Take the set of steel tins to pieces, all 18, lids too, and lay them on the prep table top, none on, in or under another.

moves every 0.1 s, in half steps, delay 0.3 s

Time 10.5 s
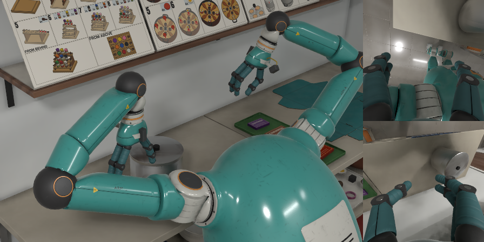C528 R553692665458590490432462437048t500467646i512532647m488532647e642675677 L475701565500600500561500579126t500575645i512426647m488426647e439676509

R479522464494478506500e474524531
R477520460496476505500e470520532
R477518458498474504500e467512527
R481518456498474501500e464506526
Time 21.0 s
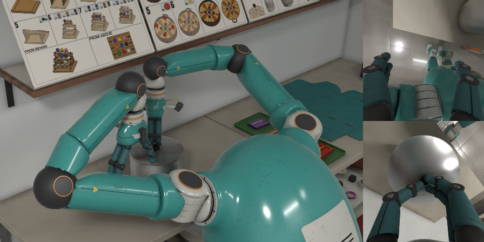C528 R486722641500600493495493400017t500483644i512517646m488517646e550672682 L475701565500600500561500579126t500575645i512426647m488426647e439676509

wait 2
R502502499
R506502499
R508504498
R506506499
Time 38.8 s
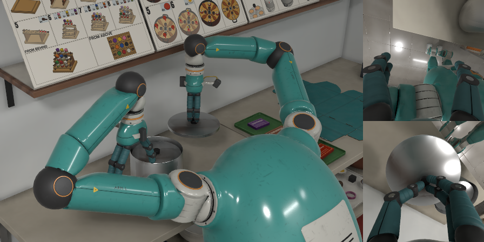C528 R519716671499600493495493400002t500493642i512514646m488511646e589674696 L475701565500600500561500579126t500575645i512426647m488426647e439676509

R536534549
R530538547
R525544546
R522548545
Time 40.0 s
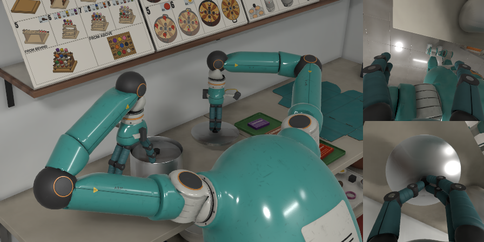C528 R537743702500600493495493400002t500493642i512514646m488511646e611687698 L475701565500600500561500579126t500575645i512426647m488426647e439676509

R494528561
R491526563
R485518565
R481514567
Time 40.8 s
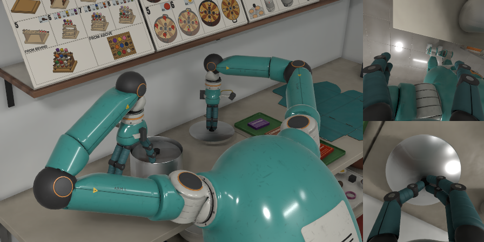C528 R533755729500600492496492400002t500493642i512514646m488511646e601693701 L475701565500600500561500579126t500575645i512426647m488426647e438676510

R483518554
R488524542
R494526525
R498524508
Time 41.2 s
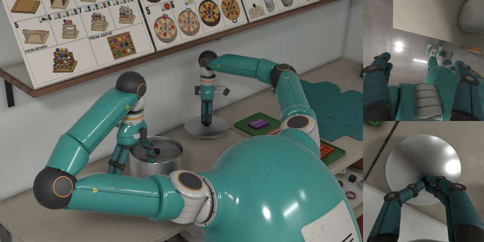C528 R529758743500600492496492400002t500493642i512514646m488511646e589697702 L475701565500600500561500579126t500575645i512426647m488426647e438676510

R501514502
R500504500
hold
hold
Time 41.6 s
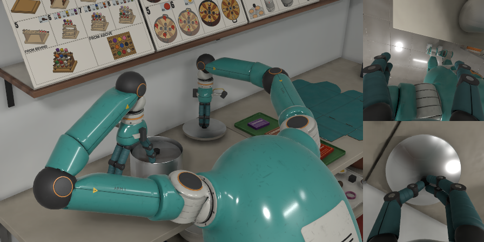C528 R529763746500600493496493400002t500493642i512514646m488511646e586700702 L475701565500600500561500579126t500575645i512426647m488426647e438676510

R500502500
R500506500
R500510500
R499510498
R500510500
R500510500
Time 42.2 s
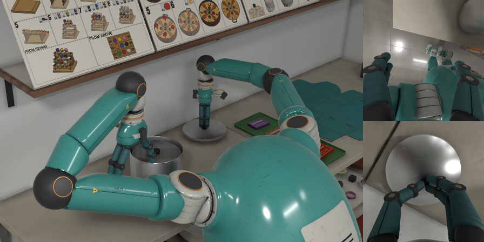C528 R529764746500600493495493400002t500493642i512514646m488511646e586700702 L475701565500600500561500579126t500575645i512426647m488426647e438676510

R500510500
R500508500
R502508499
R502508499
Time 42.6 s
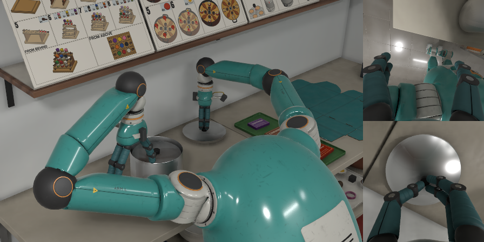C528 R529766746500600493496493400002t500493642i512514646m488511646e586701702 L475701565500600500561500579126t500575645i512426647m488426647e438676510

R500500500
hold
hold
hold
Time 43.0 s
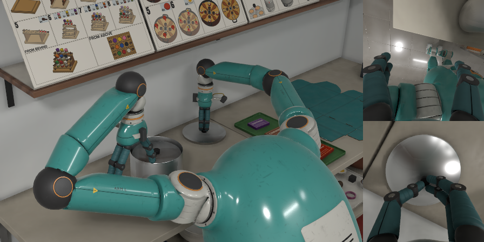C528 R529767746499600493496493400002t500493642i512514646m488511646e586702702 L475701565500600500561500579126t500575645i512426647m488426647e438676509

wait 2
Rt500514491i500485493m500485492
Rt500497499i500501498m500501498
Rt500473504i500520501m500522501
Rt500465504i500528501m500527502
Rt500461503i500528502m500531502
Rt500480500i500516500m500518500
Rt500493500
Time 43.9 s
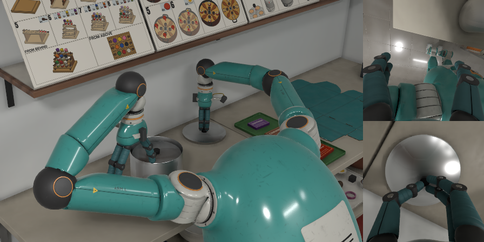C528 R529767746500600493495493400021t500482644i512521646m488519646e586702702 L475701565500600500561500579126t500575645i512426647m488426647e438676510

hold
Rt500501500
R500498500
R500494500
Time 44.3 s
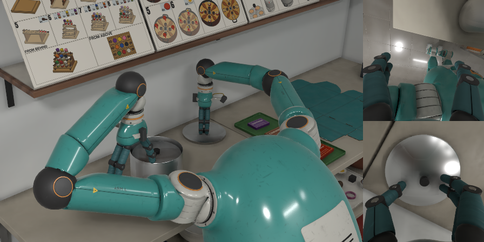C528 R529767746500600493496493400070t500455646i512543647m488542647e586702702 L475701565500600500561500579126t500575645i512426647m488426647e438676510

R502484499
R501472497
R502460492
R505458481
R510464462
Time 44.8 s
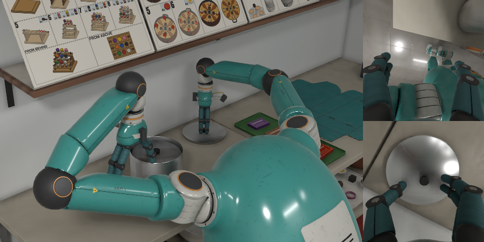C528 R529764746500600493495493400070t500456646i512543647m488543647e586700702 L475701565500600500561500579126t500575645i512426647m488426647e438676510

R514476450
R516482449
R513486455
R507488465
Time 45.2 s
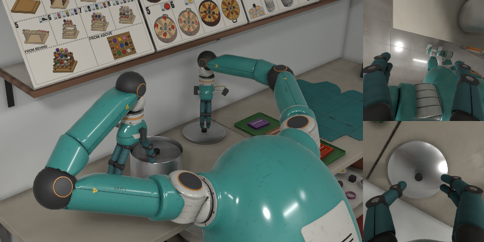C528 R530756740500600493496493400070t500456645i512543647m488543647e594695702 L475701565500600500561500579126t500575645i512426647m488426647e438676510

R506492478
hold
R501500497
hold
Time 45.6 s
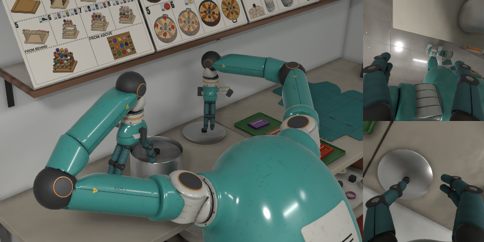C528 R533753731500600493496493400070t500456645i512543647m488543647e600693701 L475701565500600500561500579126t500575645i512426647m488426647e438676509

hold
Rt500499500i500501500m500502500
Rt500492502i500508502m500508502
Rt500484503i500519502m500519502
Rt500475501i500523501m500525500
Rt500477498i500523498m500523498
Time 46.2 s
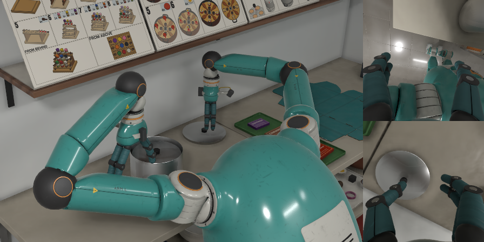C528 R533753730500600493496493400074t500454646i512545647m488545647e600693701 L475701565500600500561500579126t500575645i512426647m488426647e438676510

Rt500485498i500515498m500515498
Rt500492498
Rt500497499
hold
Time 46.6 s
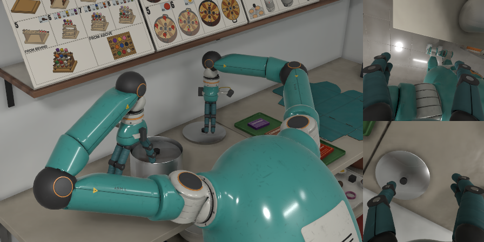C528 R533753730500600493496493400126t500428646i512571647m488571647e600693701 L475701565500600500561500579126t500575645i512426647m488426647e438676510

R499498494t500507500i500492500m500492500
R498496480t500512500i500488500m500488500
R499490463t500512500i500489500
R498486445t500509499i500490499m500490499
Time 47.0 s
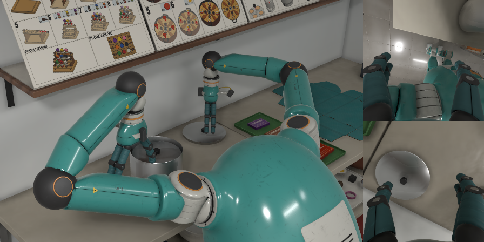C528 R533753730500600493495493400126t500427646i512572647m488573647e600693701 L475701565500600500561500579126t500575645i512426647m488426647e438676510

R494484431t500507499i500490499m500490499
R494482422502500499500t500505500i500489500m500489500
R493480418t500506500i500488500m500488500
R493478418500500500500t500506500i500488497m500488498
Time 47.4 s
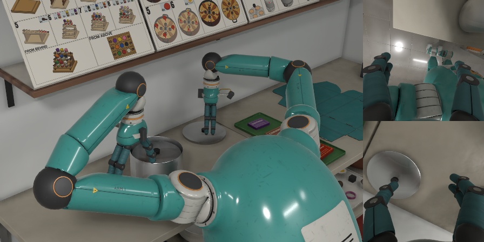C528 R532750719500600493496493400100t500440645i512557647m488558647e604691700 L475701565500600500561500579126t500575645i512426647m488426647e438676510

R493474418500500500500t500508500i500488494m500488494e501480495
R488468421t500508500i500487487m500488488
R483464424500500500500t500509499i500488487m500487486
R481458428t500509496i500489490m500489490
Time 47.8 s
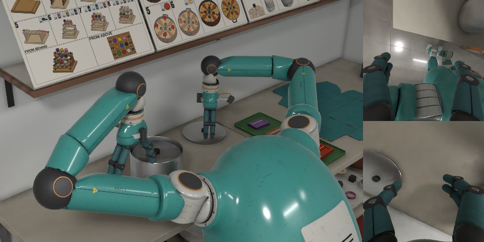C528 R531746701500600495495495400079t500447645i512543644m488543645e605688699 L475701565500600500561500579126t500575645i512426647m488426647e438677510

R475452431500500500500t500509492i500490495m500489494
R472448437t500509488i500497498m500497498
R469444439500500500500t500511487i500496499m500495499
R469442444t500510491
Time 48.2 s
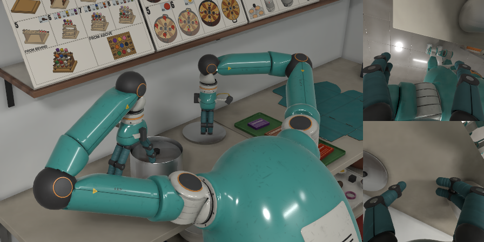C528 R527736685500600496495496400053t500458642i512528631m488529631e600684699 L475701565500600500561500579126t500575645i512426647m488426647e438677510

R467442445502500499500t500508496
R466444446t500506499i500498500e447462485
R460450444t500498503i500497499m500497499
R454458441501500502500t500503500i500499500m500500501
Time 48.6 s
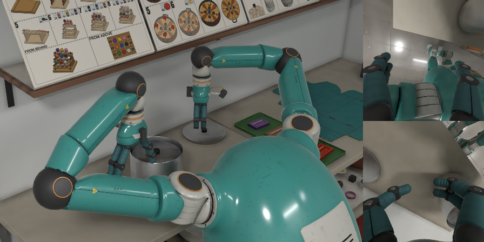C528 R520724672500600497495497400037t500471629i512525630m488524631e589678697 L475701565500600500561500579126t500575645i512426647m488426647e438677510

R447472441m500501500
R440486442m500501500
R436498443502498499500
R434506444
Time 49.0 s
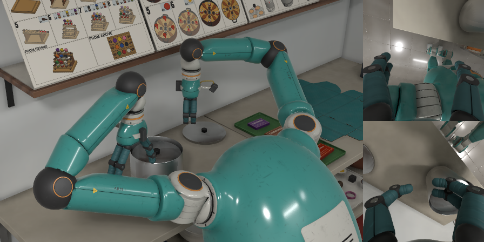C528 R510715660499600498495498400033t500473630i512523630m488523631e576671693 L475701565500600500561500579126t500575645i512426647m488426647e438677510

R435508445501500502500
R441508451
R452506458501500502500
R464504470
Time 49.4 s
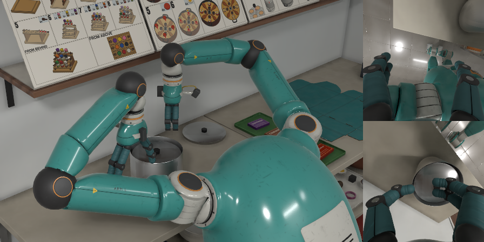C528 R496715647500600499496499400032t500475630i512524630m488524630e558670686 L475701565500600500561500579126t500575645i512426647m488426647e438677510

R475504482
hold
R499500498
hold
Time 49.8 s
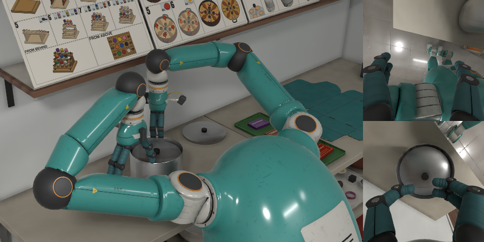C528 R487716640500600500496500400032t500475630i512524630m488524630e550670680 L475701565500600500561500579126t500575645i512426647m488426647e438677510

hold
R500506500i500499500m500499500
R499516503t500505498i500496499m500496499
R499526503t500502499i500498500m500498500
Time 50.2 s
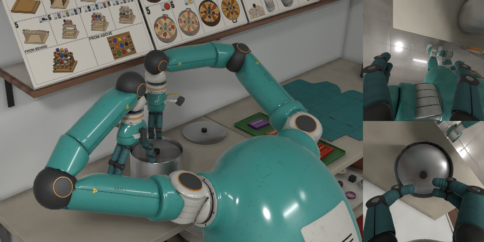C528 R487716640499600500496500400032t500475630i512524630m488524630e549669680 L475701565500600500561500579126t500575645i512426647m488426647e438677510

R502530503t500507497i500495498m500495498
R502536503t500501500i500499500m500499500
R501540502t500499501i500501501m500501501
R501538502e499510505
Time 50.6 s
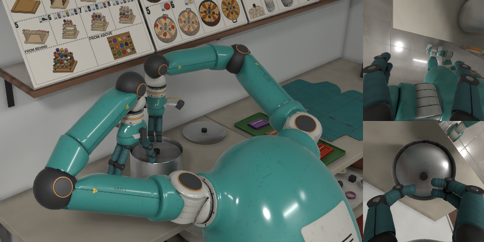C528 R487721640499600499496499400026t500478628i512521630m488521630e549672681 L475701565500600500561500579126t500575645i512426647m488426647e438677510

R500534500
R500526500
R502520499
R500508500
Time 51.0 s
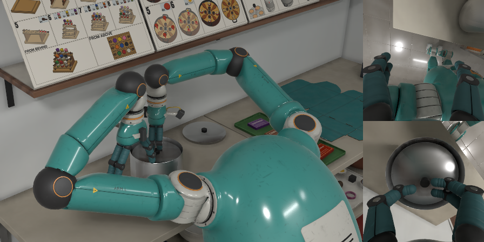C528 R487729641499600500496500400027t500478629i512521631m488522631e549674683 L475701565500600500561500579126t500575645i512426647m488426647e439676509

hold
R500500500
hold
hold
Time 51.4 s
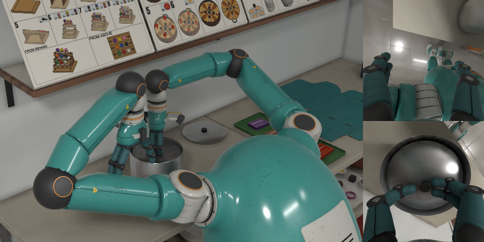C528 R487732641499600499496499400027t500477629i512522631m488522631e549676683 L475701565500600500561500579126t500575645i512426647m488426647e439676509

hold
R500502500
hold
R500502500
R500502500
R500504500
hold
R500502500
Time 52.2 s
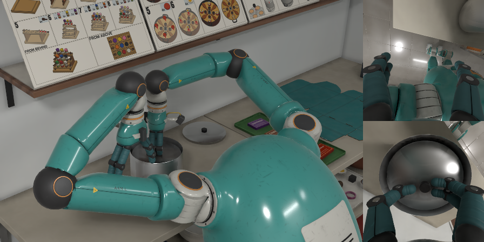C528 R487732641499600499496499400027t500477629i512522631m488522631e549676683 L475701565500600500561500579126t500575645i512426647m488426647e439676509

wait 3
Rt500505501i500495500m500495500
hold
Rt500505500i500495500m500495500
Rt500503500i500495500m500495500
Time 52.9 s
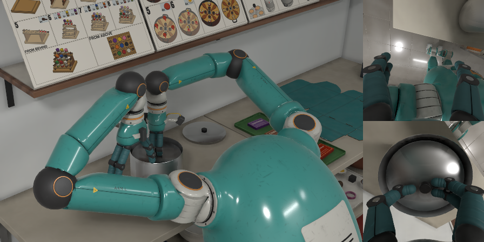C528 R487733641499600500496499400026t500478629i512521631m488521631e549676684 L475701565500600500561500579126t500575645i512426647m488426647e439676509

Rt500503500i500495500m500499500
Ri500495500
Rt500498500i500498500
Rt500504496i500495497m500493497
R500504500t500510493i500492494m500489494
Rt500510494i500492495m500490495
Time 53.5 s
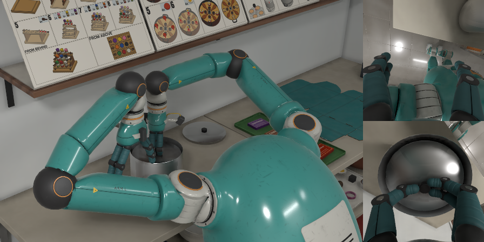C528 R488733641499600500496499400016t500483630i512514631m488517631e549676683 L475701565500600500561500579126t500575645i512426647m488426647e439676509

R499504503i500492496
Rt500510494i500491495m500489495
Rt500512493i500489494m500488494
Rt500513492i500488493m500486493
Rt500514492
hold
R499502503
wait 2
R499500503
R499498503
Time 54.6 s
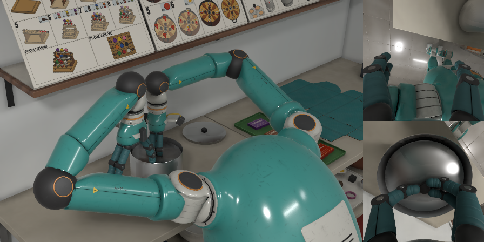C528 R487733641499600499496499400012t500485628i512513630m488516630e549676684 L475701565500600500561500579126t500575645i512426647m488426647e439676509

R499496503
R499494503
hold
Ri500487492m500485491
hold
hold
hold
R500492500
hold
Rt500515491i500485492m500483491
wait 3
R499492503
Ri500485490m500482489
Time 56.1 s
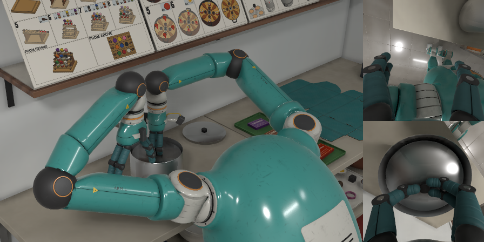C528 R488732641500600499496499400012t500485629i512513632m488516632e549676683 L475701565500600500561500579126t500575645i512426647m488426647e439676509

Rt500516489i500484490m500481489
hold
hold
R500492500
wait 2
R500490500
hold
R502492499
Rt500514492i500487492m500484490
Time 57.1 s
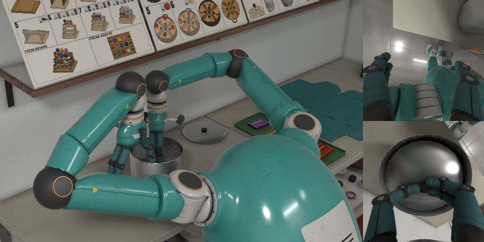C528 R487732641499600499496499400012t500485630i512512632m488516632e549676683 L475701565500600500561500579126t500575645i512426647m488426647e439676509

Rt500512493i500488492m500485490
hold
R500498500
R500486500
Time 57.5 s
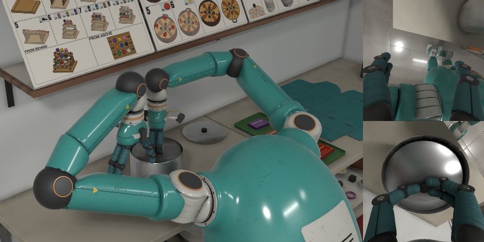C528 R487731641499600500496499400012t500485630i512512632m488516632e549675683 L475701565500600500561500579126t500575645i512426647m488426647e439676509

R500470500
R505454504
R513448513
R532464530t500515491i500486491m500483489
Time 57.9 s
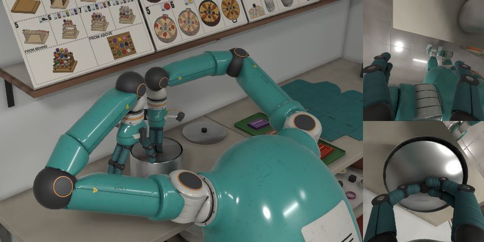C528 R487728641499600499496499400012t500485630i512512632m488515632e549674683 L475701565500600500561500579126t500575645i512426647m488426647e439676509

R552488548t500516490i500485490m500482488
R561500559t500517490i500484490m500481488
R562500561
R561500559
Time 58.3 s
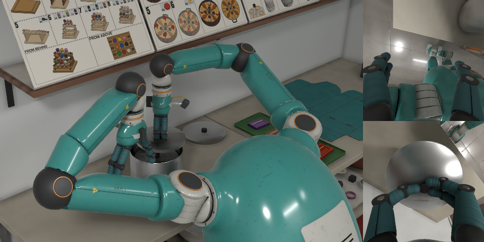C528 R494720647499600500496500400012t500485630i512512632m488515632e557671686 L475701565500600500561500579126t500575645i512426647m488426647e439676509

R561500557
R561500557
R561504559
R555512562
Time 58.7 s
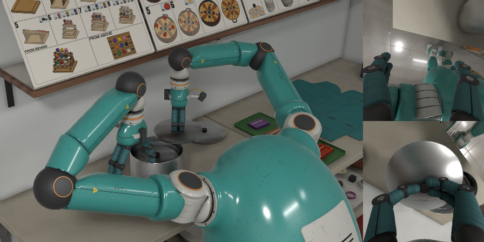C528 R507721660499600499496499400012t500485630i512512632m488515632e574674694 L475701565500600500561500579126t500575645i512426647m488426647e439676509

R548524562
R535542556e551518507
R521558551
R505568544502500499500
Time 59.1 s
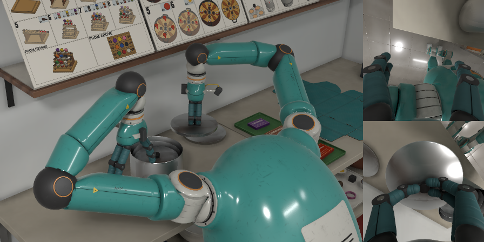C528 R519723674499600499496499400012t500485630i512512632m488515632e590678698 L475701565500600500561500579126t500575645i512426647m488426647e439676509

R497574539
R490574538
R483570542
R475560547
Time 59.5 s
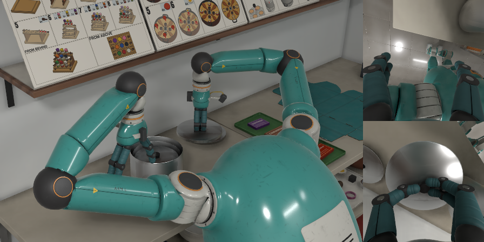C528 R522738683500600500496500400012t500485630i512512632m488515632e595684699 L475701565500600500561500579126t500575645i512426647m488426647e438676510

R465552551
R456542556e462518502
R448532558 Le500500500
R447522559
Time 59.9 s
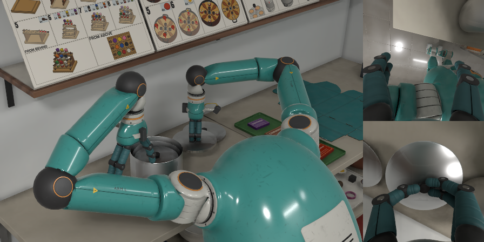C528 R516751694500600500496500400012t500485630i512512632m488515632e591691701 L475701565500600500561500579126t500575645i512426647m488426647e438676510

R445518560
R448524561m500481487
R445520560
R456528547
